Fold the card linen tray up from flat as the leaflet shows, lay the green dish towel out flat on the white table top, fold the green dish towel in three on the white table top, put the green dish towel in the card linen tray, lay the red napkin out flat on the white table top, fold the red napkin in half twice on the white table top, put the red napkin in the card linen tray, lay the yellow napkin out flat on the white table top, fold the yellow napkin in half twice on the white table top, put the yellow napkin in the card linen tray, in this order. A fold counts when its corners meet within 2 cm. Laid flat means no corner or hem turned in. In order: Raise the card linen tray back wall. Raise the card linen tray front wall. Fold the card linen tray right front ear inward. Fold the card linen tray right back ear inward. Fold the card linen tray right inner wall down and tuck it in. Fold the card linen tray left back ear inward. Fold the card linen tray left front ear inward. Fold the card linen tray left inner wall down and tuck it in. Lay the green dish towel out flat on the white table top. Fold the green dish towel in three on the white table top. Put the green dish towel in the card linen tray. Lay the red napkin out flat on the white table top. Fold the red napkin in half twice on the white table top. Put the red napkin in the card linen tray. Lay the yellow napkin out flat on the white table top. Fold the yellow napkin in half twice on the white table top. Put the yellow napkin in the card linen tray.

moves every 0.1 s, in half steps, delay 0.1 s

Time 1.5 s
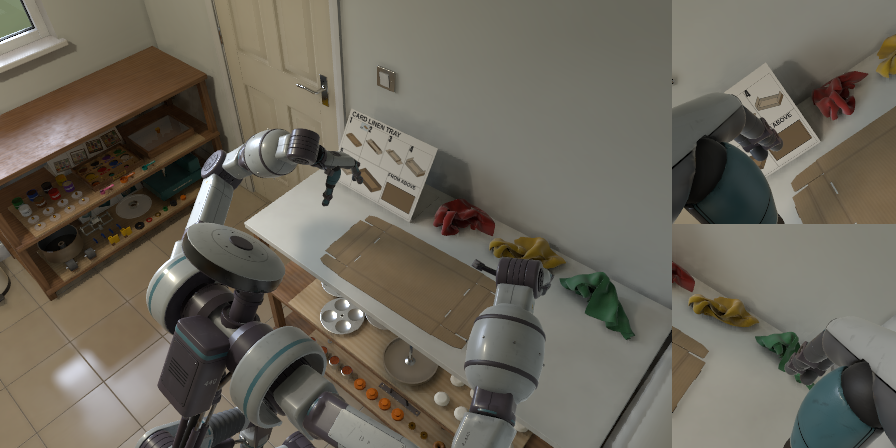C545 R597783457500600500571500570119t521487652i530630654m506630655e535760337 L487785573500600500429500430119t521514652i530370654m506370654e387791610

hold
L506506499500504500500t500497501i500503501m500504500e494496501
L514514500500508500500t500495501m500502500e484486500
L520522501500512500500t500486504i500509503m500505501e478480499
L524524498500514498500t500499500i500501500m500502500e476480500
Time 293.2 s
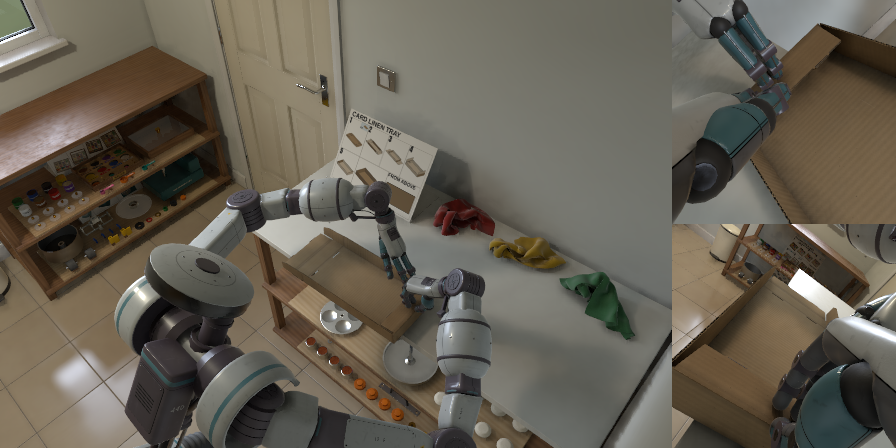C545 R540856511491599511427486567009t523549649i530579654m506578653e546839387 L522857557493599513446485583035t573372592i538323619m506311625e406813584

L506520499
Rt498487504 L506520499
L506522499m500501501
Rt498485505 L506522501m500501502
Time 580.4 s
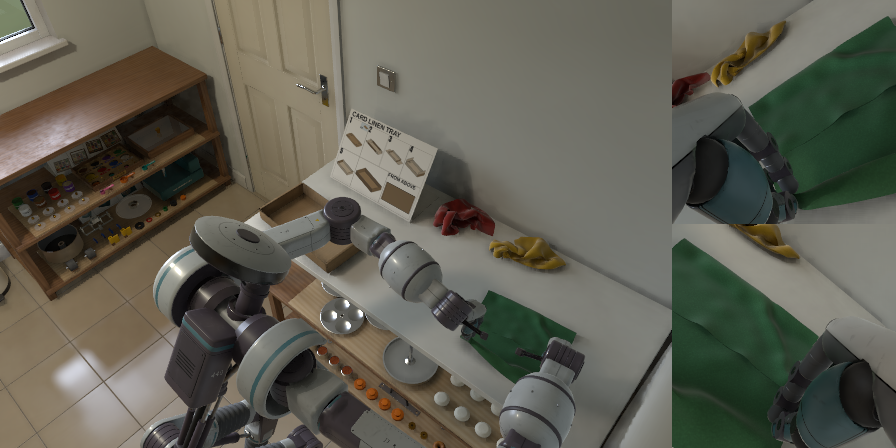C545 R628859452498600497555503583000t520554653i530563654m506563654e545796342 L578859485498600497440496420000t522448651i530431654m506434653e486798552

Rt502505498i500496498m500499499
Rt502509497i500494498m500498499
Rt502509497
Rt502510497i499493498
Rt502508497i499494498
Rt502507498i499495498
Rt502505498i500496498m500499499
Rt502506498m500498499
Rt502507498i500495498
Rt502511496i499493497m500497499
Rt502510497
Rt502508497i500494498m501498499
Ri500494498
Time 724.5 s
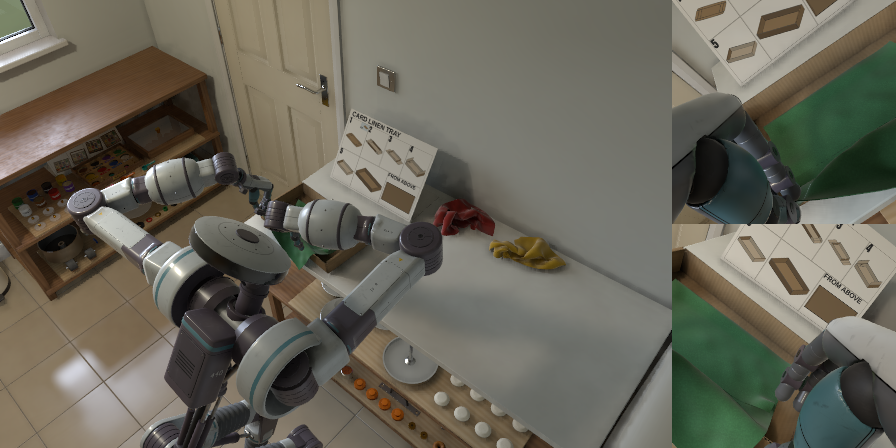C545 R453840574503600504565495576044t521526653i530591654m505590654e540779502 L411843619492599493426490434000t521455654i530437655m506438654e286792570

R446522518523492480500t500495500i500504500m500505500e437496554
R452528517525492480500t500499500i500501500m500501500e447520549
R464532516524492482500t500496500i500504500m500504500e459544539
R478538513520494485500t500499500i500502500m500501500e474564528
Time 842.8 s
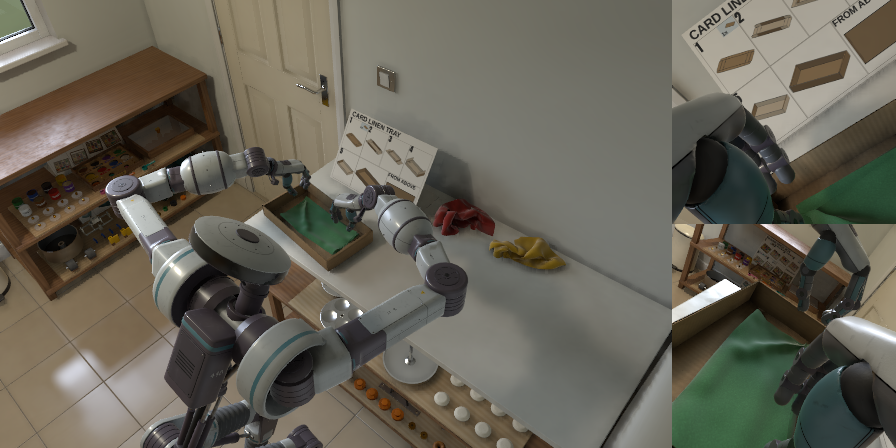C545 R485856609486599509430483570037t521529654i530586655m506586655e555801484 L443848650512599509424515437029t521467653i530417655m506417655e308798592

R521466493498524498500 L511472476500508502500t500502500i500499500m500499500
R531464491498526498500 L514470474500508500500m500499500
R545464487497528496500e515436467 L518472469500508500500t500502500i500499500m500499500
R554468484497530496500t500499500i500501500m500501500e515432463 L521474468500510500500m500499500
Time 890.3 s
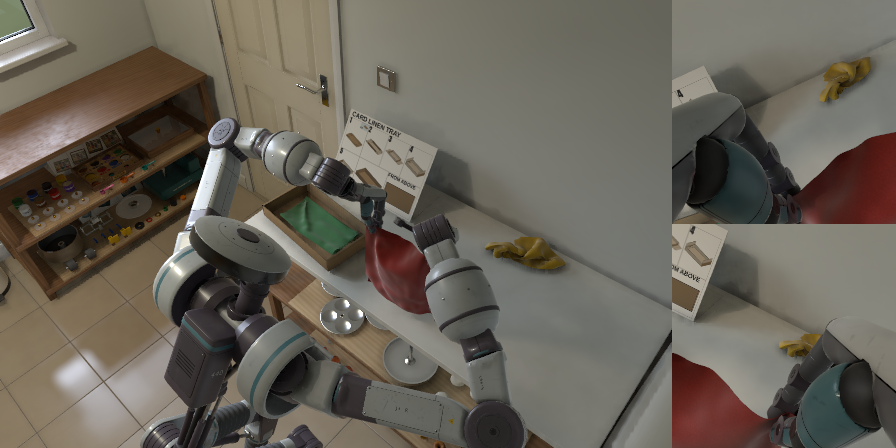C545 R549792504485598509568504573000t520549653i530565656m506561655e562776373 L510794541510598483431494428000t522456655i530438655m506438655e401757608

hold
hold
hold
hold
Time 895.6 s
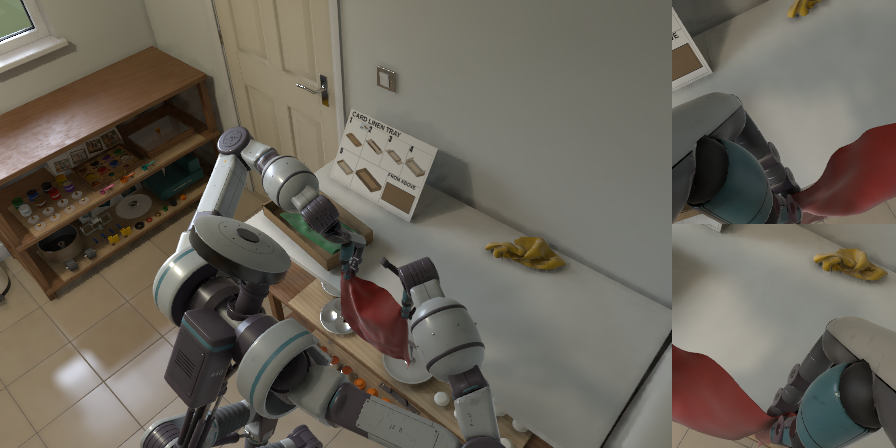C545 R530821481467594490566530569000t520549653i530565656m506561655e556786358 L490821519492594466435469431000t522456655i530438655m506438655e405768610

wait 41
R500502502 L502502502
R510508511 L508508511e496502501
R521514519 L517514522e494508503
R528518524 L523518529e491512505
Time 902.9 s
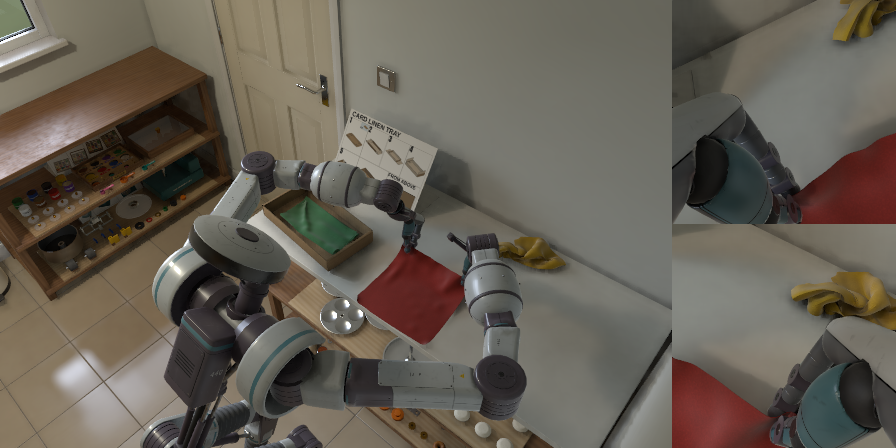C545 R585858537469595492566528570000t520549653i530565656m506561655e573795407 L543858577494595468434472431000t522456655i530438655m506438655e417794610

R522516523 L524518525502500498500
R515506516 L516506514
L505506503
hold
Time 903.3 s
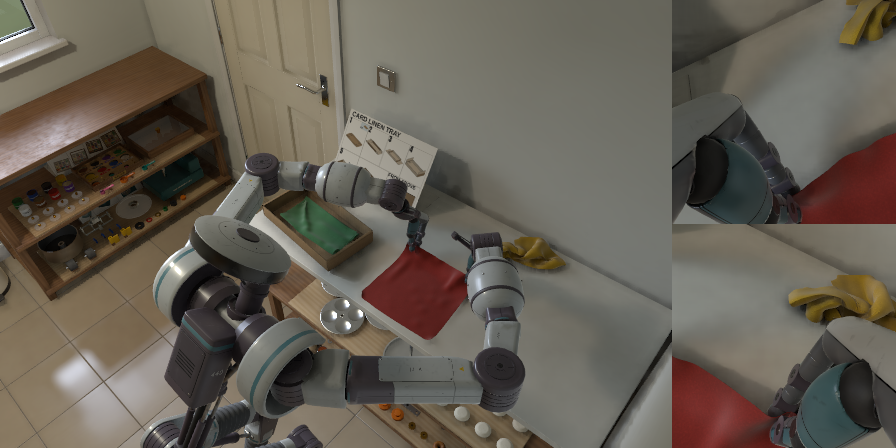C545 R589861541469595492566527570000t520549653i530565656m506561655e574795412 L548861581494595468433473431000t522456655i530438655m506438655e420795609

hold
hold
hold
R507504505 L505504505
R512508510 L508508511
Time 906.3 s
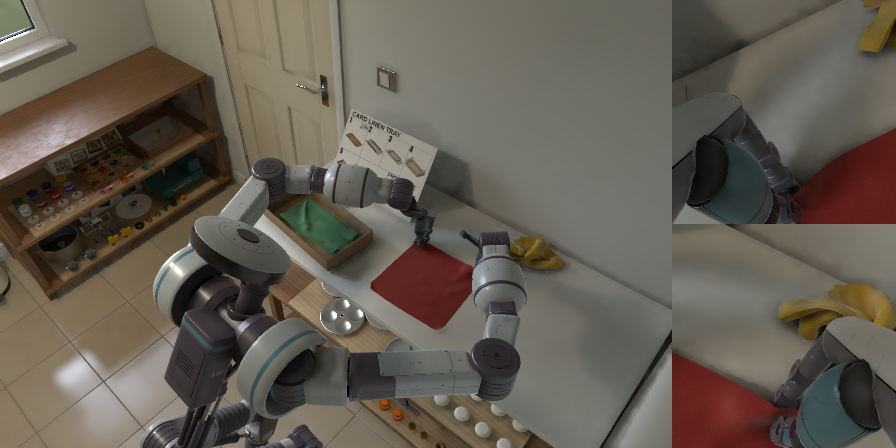C545 R599867550471596495567524570000t520550653i530567655m506565654e574800421 L556867591496596471433476430000t522455655i530436655m506435655e425799607

R509488509507500493500t501495501i500504500m500507500 L508488511507498493500t499496498i500492499m500496500
R509476509509500491500t501497500i500502500m500503500 L505478509511500490500i500497498
R505466505510500488500t500495500i500504500m500504500e499484482 L499466504513500490500t499502499i500495497m501494500
R500460500510500488500t500499500i500501500m500501500e500482476 L494460503513500492500t500503500i500500499m500498500
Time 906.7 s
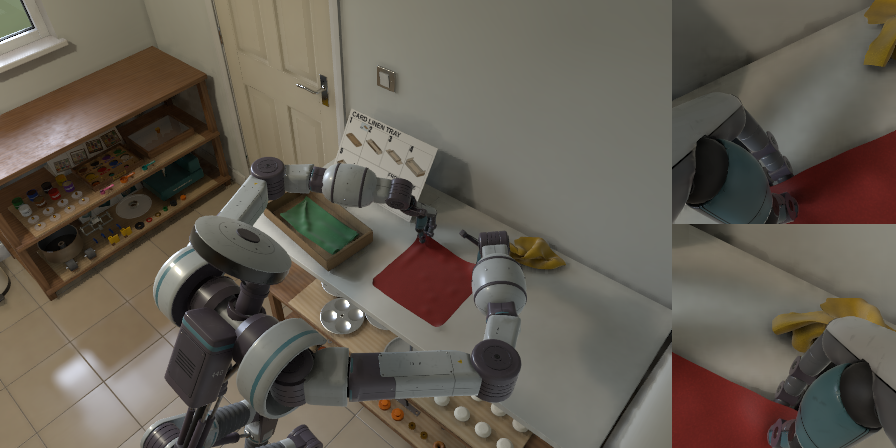C545 R601864552477597500568516571004t522546653i530570654m506571655e574800420 L558864593502597477432484429000t521451653i530429654m506431654e424798607

R497460492508500489500t500496500i500504500m500504500e500484472 L493460497511500492500t500506500i500497501m500496500
R496468488506500489500t500498500i500502500m500502500e499490470 L491468495511500494500t500506501
R497466490507500491500t500495500i500505500m500504500e498488472 L491466495511500494500t500508501i500495501m500494500
R494474487507500493500t500499500i500501500m500501500e498492474 L487472494509500495500t500503500i500499500m500498500
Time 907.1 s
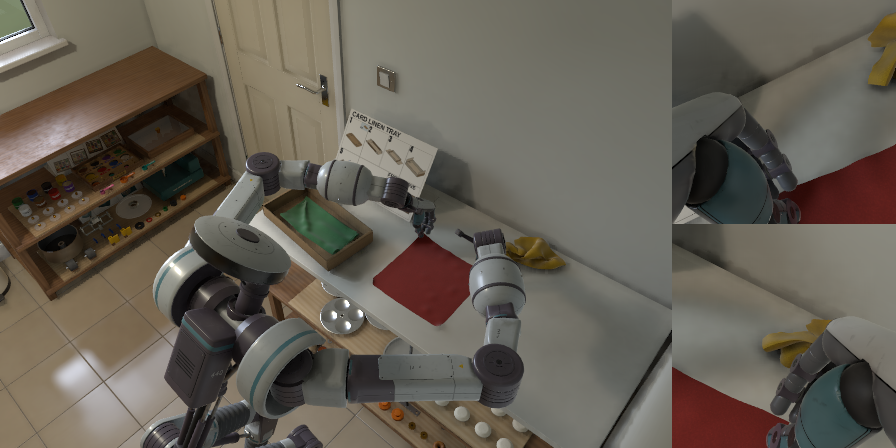C545 R601856551485599506569506572011t521542653i530573654m506574655e574796415 L556856593507599485431494428011t521457653i530426654m506426654e421794609

R494476485505500493500t500496500i500504500m500504500 L487476492507500495500t500504500i500496500m500496500
R492482485503500493500t500494500i500506500m500506500 L487482492506500497500t501506500i500494500m500494500
R497488490503500495500t500490500i500510500m500510500 L493486495t500510500i500491500m500491500
R499496496t500491500i500509500m500509500 Lt500509500i500491500m500492500
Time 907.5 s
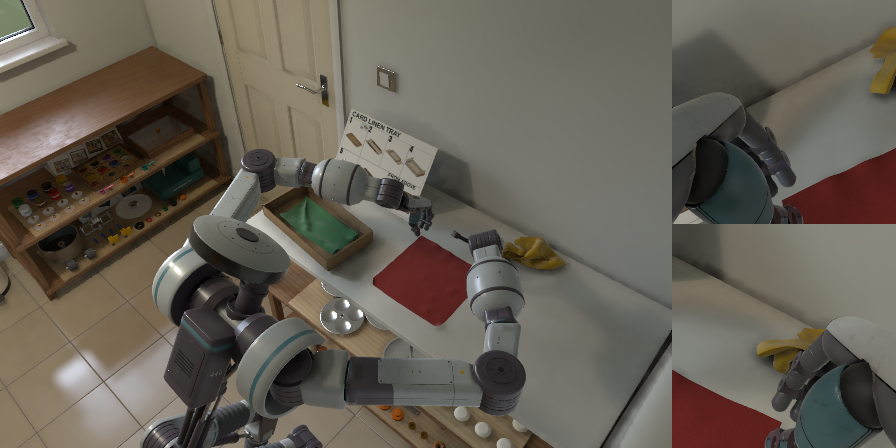C545 R599851548490599510569500572022t521537653i530579654m506579654e573795409 L554851592510599490431500427023t521463653i530420654m506420654e418791610

Lm500495500
Rt500497500
hold
hold
R488496486 L485496484
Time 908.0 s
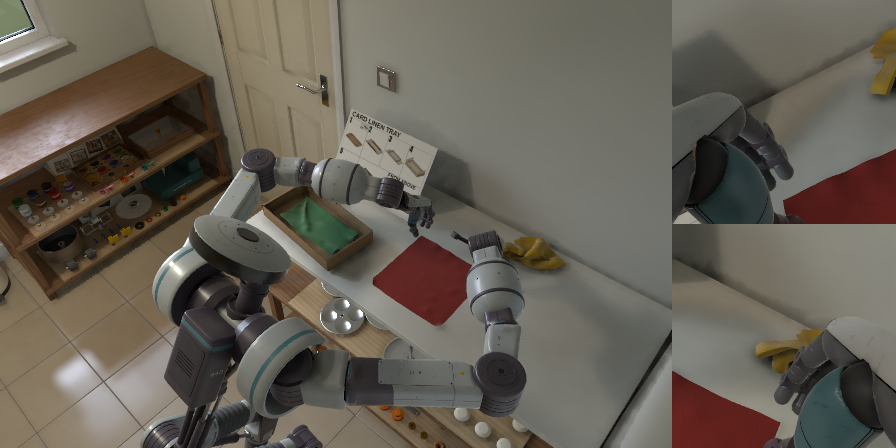C545 R599851548490599510569499572036t521530653i530586654m506587654e573795408 L554851592510599490431500427037t521471653i530413654m506414654e418791610

R473492470 L471492470e479490507
R463488457e495494456 L459490460e475488508
R460488451e493490453 L457490454e475490508
R456490448 L452492451e475492506
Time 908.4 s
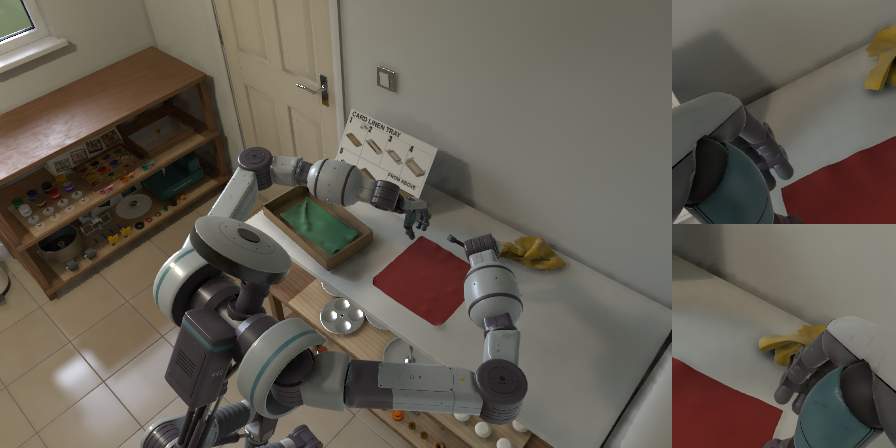C545 R595850543490599510569499572037t521529653i530586654m506587654e573795403 L549850587510599490431500427037t521471653i530413654m506413654e414790611

R451500443 L447498447e475496506
R446498437 L445498442e475496506
R441500434 L438502441500500502500e475498506
R439502434496500501500 L438502439e477496506
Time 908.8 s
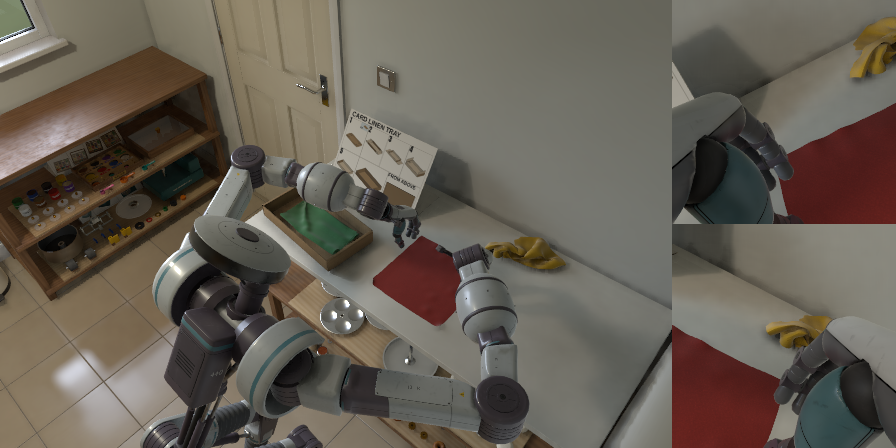C545 R585849532491599511569499572037t521529653i530586654m506587654e570793390 L538849576511599490431500427037t521471653i530413654m506413654e409789612

R440506436 L438506439501502504500e481496505
R444512440496500499500 L442512440e490500502
R451512445 L447514443503500504500e496502501
R456514450 L453518446e500504500
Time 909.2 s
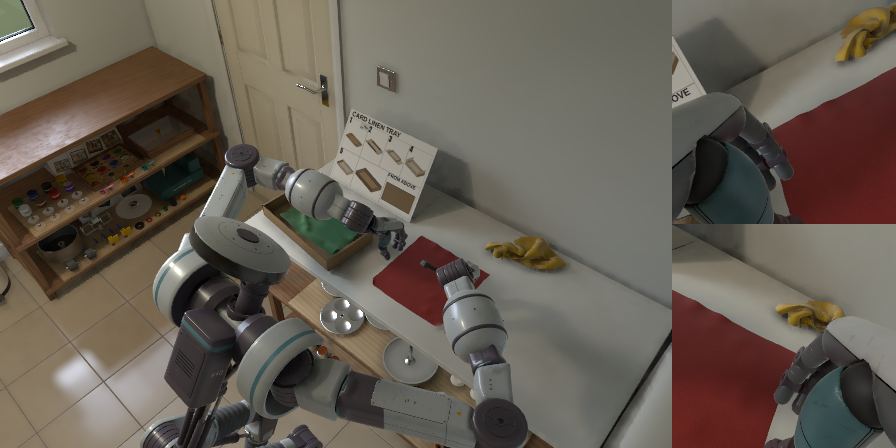C545 R573850518492599509570499572037t521529653i530586654m506587654e566794378 L525850564510599491431501428037t521471653i530413654m506413654e404788613

R459518454498498500500 L457518454501500504500e502504500
R459518460 L461518457e504504499
R464518465496500501500 L466518463501500504500
R479508481 L480508477
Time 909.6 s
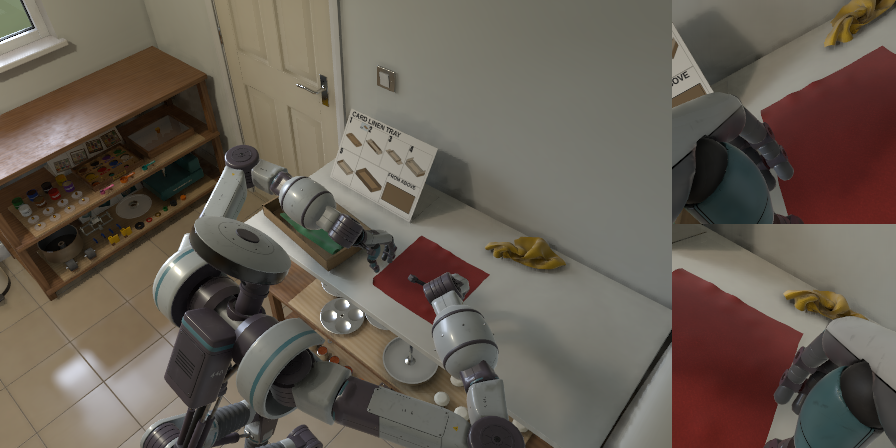C545 R564853508493599508569499572037t521529653i530586654m506587654e562795369 L516854554509599492431500427037t521471653i530413654m506413654e404790613

R493504493
hold
hold
R491508497500500498500 L497508494
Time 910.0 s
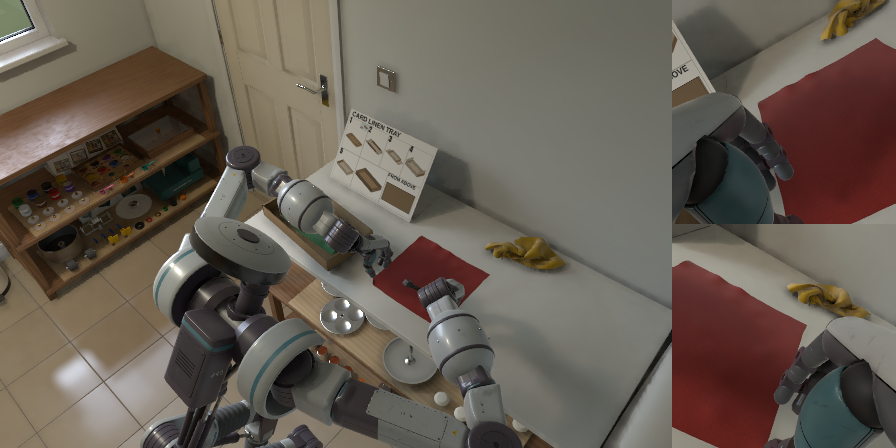C545 R561855506493599507569500572037t521529653i530586654m506587654e562796367 L513855551508599493431500427037t521471653i530413654m506413654e405790613

R483516495 L492516487502502502500
R478520491498500498500 L490520485
R479518493498500498500 L490520485503500504500
R477520493497500496500 L490520485503500504500
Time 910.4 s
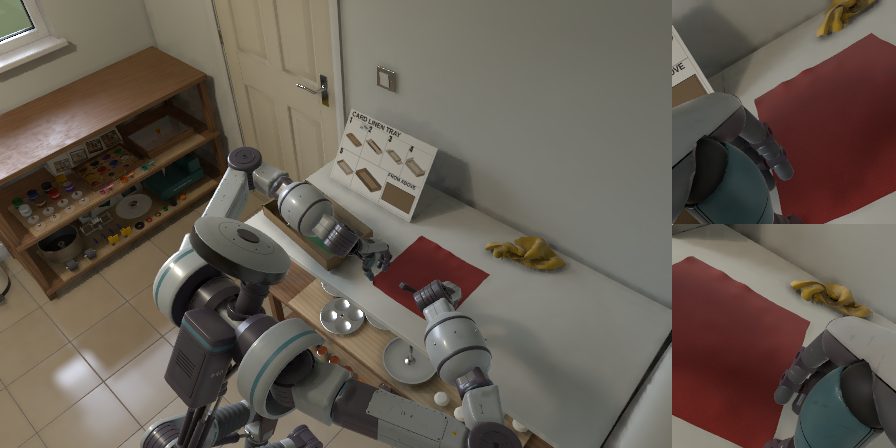C545 R558857505494600507569499572037t521529653i530586654m506587654e562796367 L512857549507600494431500428037t521471653i530413654m506413654e406791613

R481520495 L490518485
R489512496498502498500 L493510491
hold
hold
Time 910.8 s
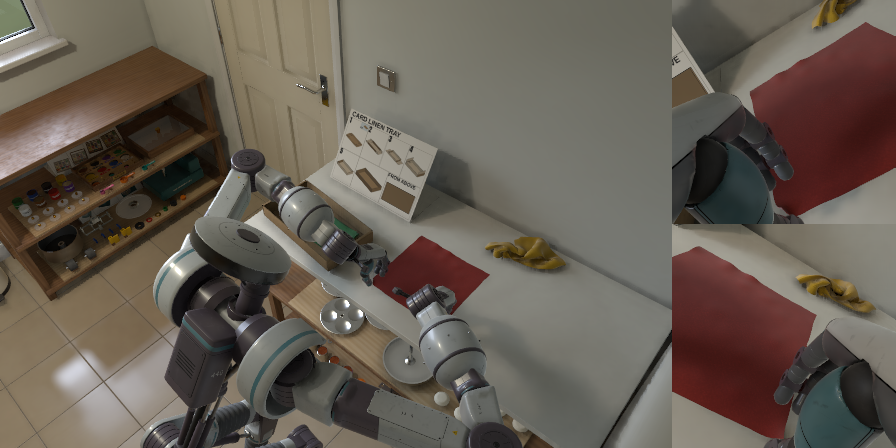C545 R555861504496600505570499572037t521529653i530586654m506587654e562798368 L510861547506600495431500428037t521471653i530413654m506413654e408793613

hold
L504502499498500502500i500501500
L506502497496500503500t501499500m500501500e504494499
L508502497494500503500
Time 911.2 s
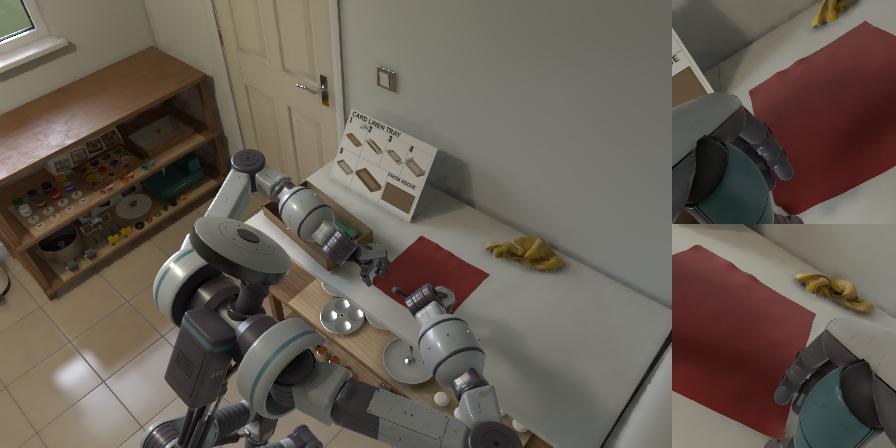C545 R555861504496600505570499572037t521529653i530586654m506587654e562798368 L510861546505600494431499428037t521471653i530413654m506413654e408793613

L508502497492500503500
R498500500 L508506497491500505500t500497500
L508506497491500505500t500494499i500503500m500502500
L506510497491500505500t500499500i500502500m500501500
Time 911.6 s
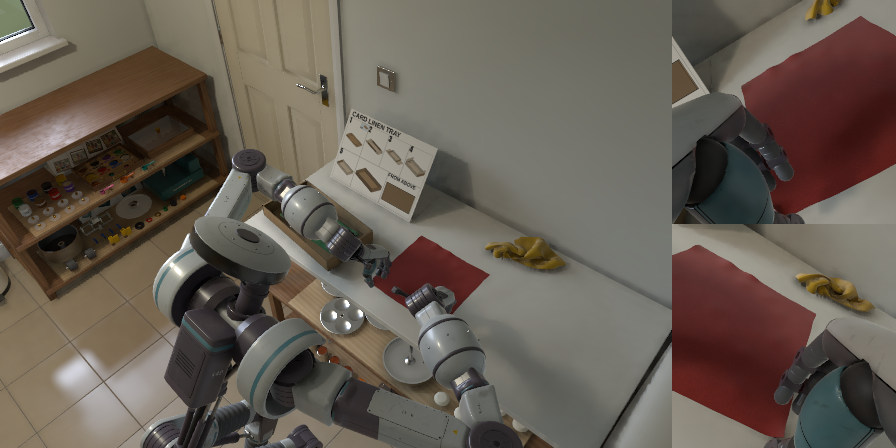C545 R554861504496600505570499572037t521529653i530586654m506587654e562797368 L512862545502599489431493428034t522469653i530414654m506414654e409793612

L504512499491500505500t500496499i500502499m500502499
L500520500492500503500t500502500i500500501m500499500
L496526499496500503500i500499500m500499500
L487522496m500499501
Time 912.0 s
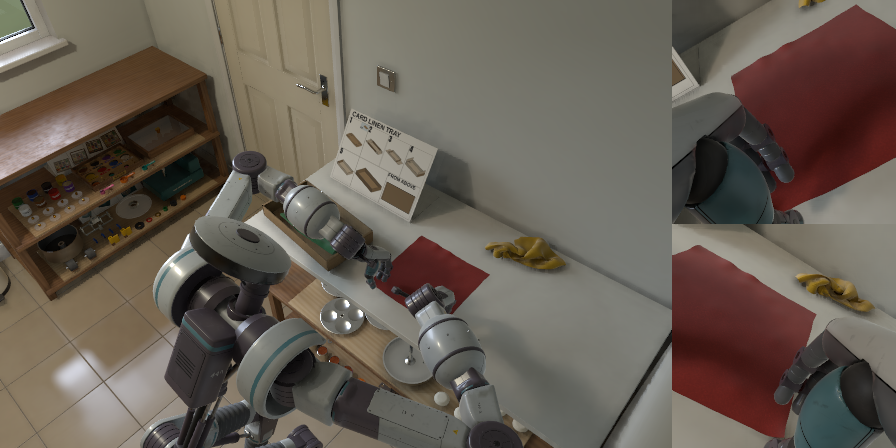C545 R555861504496600505570499572037t521529653i530586654m506587654e562797368 L512865545498599483431487429030t522466653i530416655m506416654e409795612

L481510495e488500504
L475502496e483496505
L475500498e481496505
L480504499
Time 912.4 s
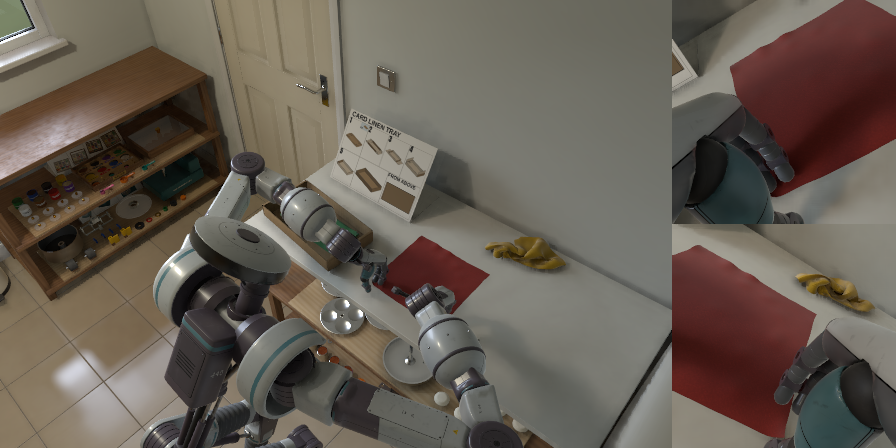C545 R554861504496600505570499572037t521529653i530586654m506587654e562797368 L508867544498599483431487429033t521468653i530415654m506415655e407796613

L486506498
L492506499498500500500
hold
hold
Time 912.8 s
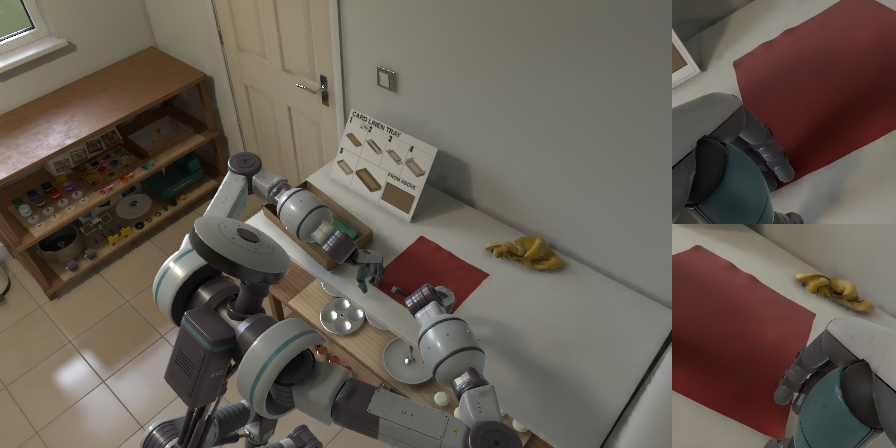C545 R555861504496600505570499572037t521529653i530586654m506587654e562797368 L506867544499599483431487429032t521468653i530415654m506416654e404797613

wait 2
L500494498
L502484500
L506480501504500499500
L509484505508500497500t500501501
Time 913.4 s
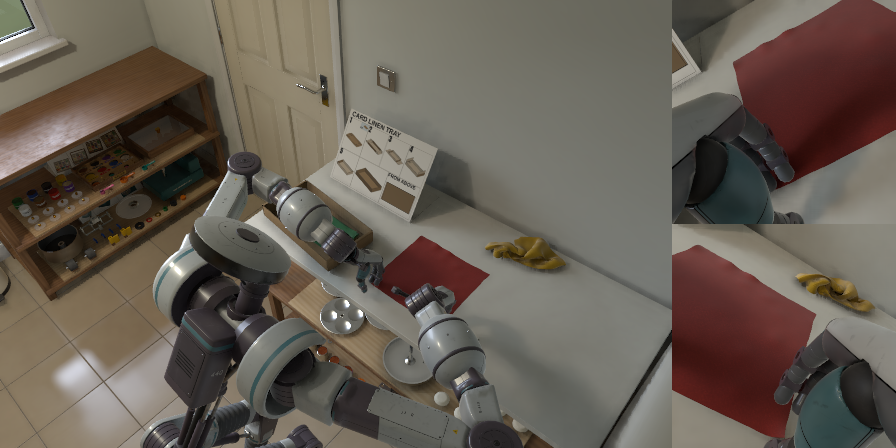C545 R555861504496600505570499572037t521529653i530586654m506587654e562797368 L505866544498598483431486429032t521468653i530415654m506415655e404796613

L511490508509500495500
L514492512511500494500t500501500
L516496512510500497500t500501500m500499500
L514498512508500497500e510490498
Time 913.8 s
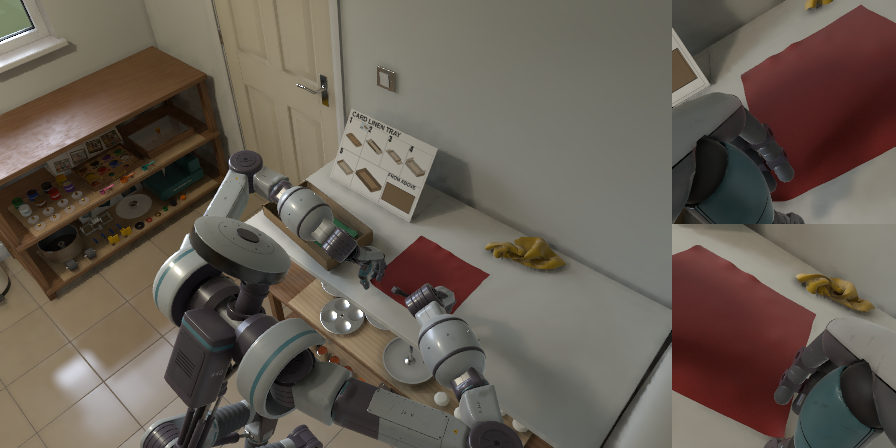C545 R554860504496600505570499572037t521529653i530586654m506587654e562797368 L508863546501599489431493428033t521469654i530415654m506415655e406795613

L509500509
hold
hold
hold
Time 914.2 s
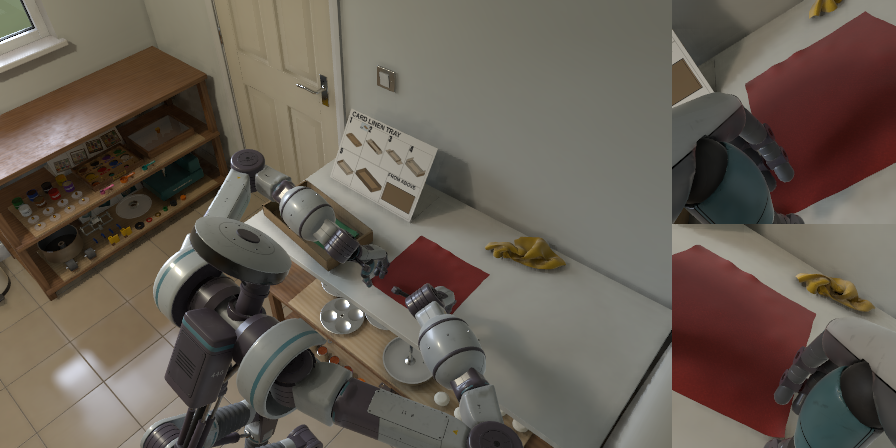C545 R555861504496600505570499572037t521529653i530586654m506587654e562798368 L510863547503600492431496428035t521470653i530415654m506414655e407793613

L494494503502500500500i500499501
L490490503504500499500t500501500
L488486504506500499500
L486486504506500501500i500499500m500499500
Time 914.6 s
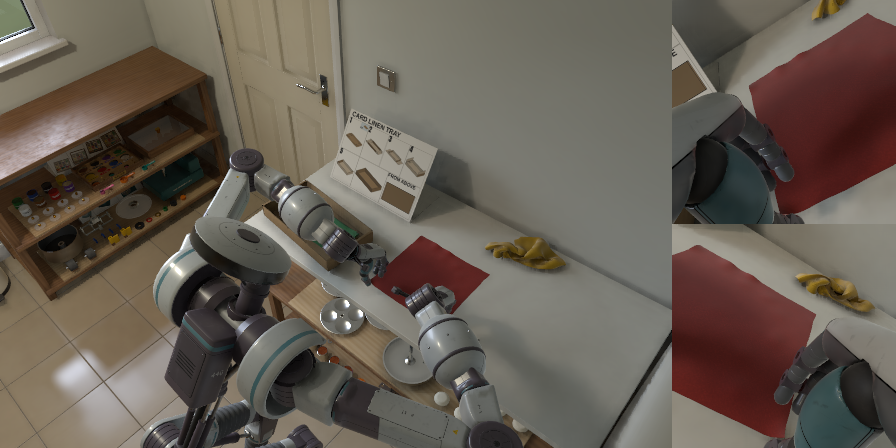C545 R555861504496600505570499572037t521529653i530586654m506587654e562798368 L509862548503600494431498428036t521470653i530414655m506414655e407793613

L486486504
L488488502504500501500
L494492501
hold
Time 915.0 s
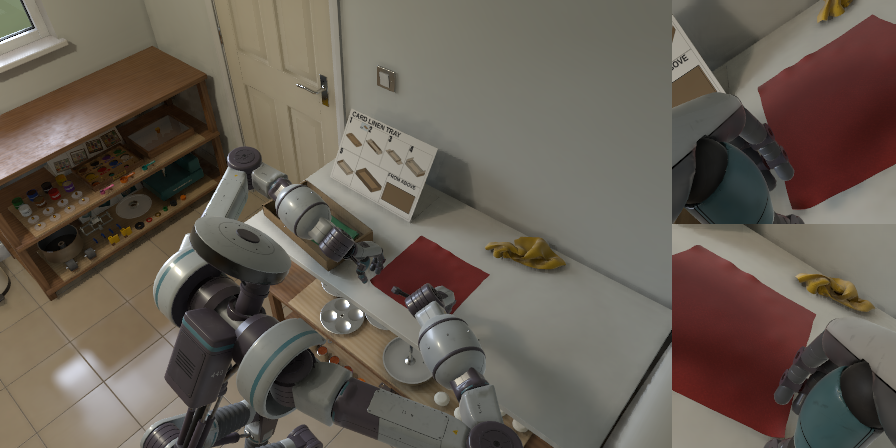C545 R554860504496600505570499572037t521529653i530586654m506587654e562798368 L506859549503600498431500428037t521470653i530413655m506413655e405791613

L500500500
hold
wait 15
R504502501500494500500 L502502502500506500500
R507502503500488498500t500501500m500499500 L505504503502512500500t500499500i500501500m500501500
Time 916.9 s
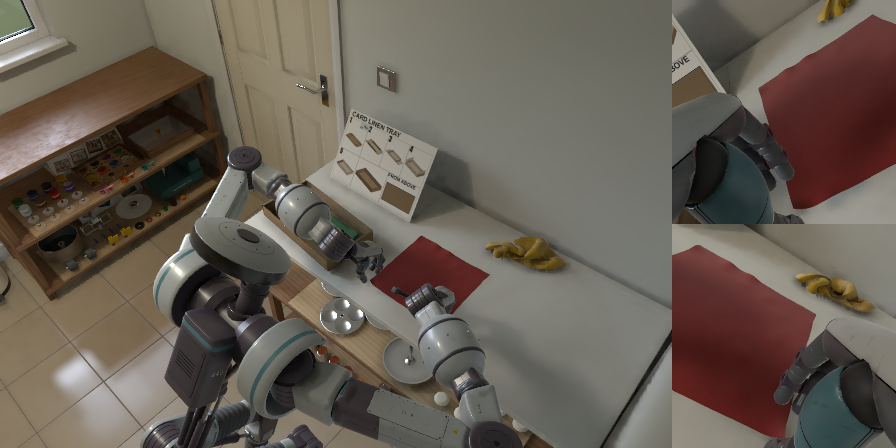C545 R554861504496600505570499572037t521529653i530586654m506587654e562798368 L506859549502600498431500428037t521470653i530413655m506413655e406790613

R509504503497484496500i500499500 L505506505502516500500
R509506503497484494500m500498500 L505508505502518500500i500502500
R509512503497482494500t500503500m500499500 L503514506502518500500m500501500e482500503
R507514503499480496500t501506499i500498500m500499500 L503520504502520500500t500499500i500502500e482502503
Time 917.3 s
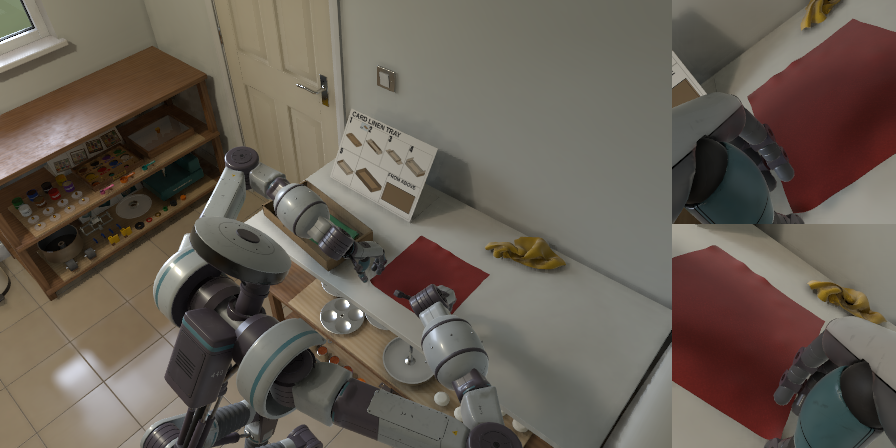C545 R556862504498600503561499579035t521530653i530586654m506585654e562798368 L507860550502600499423501437035t521470653i530415655m506414655e403791614

R506518501499480496500t500501500i500501500 L502524502502520500500i500501500m500501500
R502520500499482496500i500499500 L500528502502518500500
R500526500499488496500 L500530502502512500500
R500530500 L500532502
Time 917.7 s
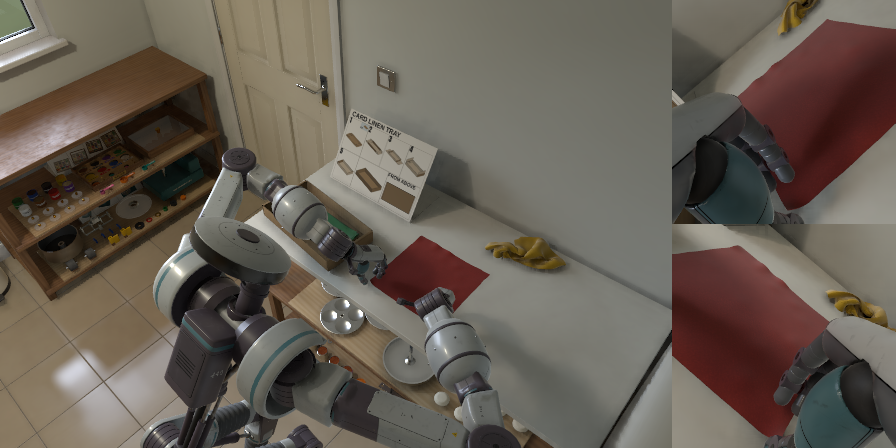C545 R557865504501600502550498587032t521532653i530585654m506585654e561798367 L507866550502600501415502448033t521469653i530416655m506415655e400792614

R500522500500498500500 L500522500
hold
hold
Rt500499500
hold
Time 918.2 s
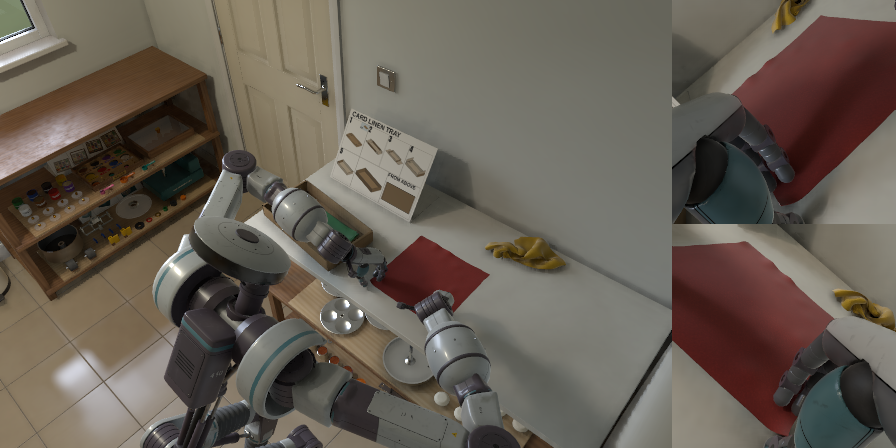C545 R557868504501600502548498588032t521532653i530584654m506585654e561800367 L507868550502600501414502448032t521468653i530416655m506415655e399795614

Rt500498500
Lt501501500
hold
Rt500500501m500498500 L500506502500500500500t501499500i500502499m500503499
R503506504494500503500t501500500m500499500e506492513 L503506504499500504500t501498500i500503499m500502499
R505506505491500505500t501505499i500497499m500498499 L507504503495500509500t501494499i500505499m500503499
R505504507t501510498i500493499m500497499 L509504505t501489498i500507499m500503499
R503504506m500497499 L507504503t501490498i500506499
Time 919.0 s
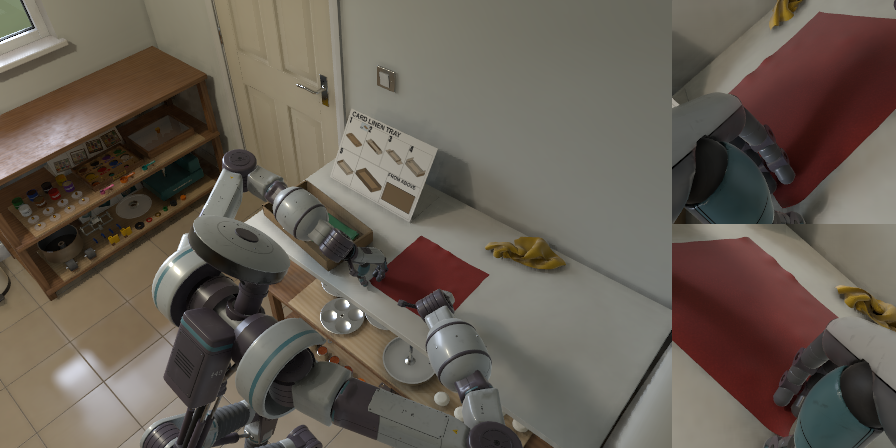C545 R557869505499600499548502588030t522533653i530583654m506583654e562798369 L508868551499600499414498449028t522466653i530419654m506417654e400794614

R503502504498502500500t501510498i499493499m500497500 Lt500489497i500507498m500504499
R503502504t500506499m500497500 L504502499500500502500t499505502i500498501m500501501
R503502504t500506499i500495499m500496500 Lt499504503i500499502m500502502
R503502504t500507498i500495499m500496499 L506500501t499504502m500502501
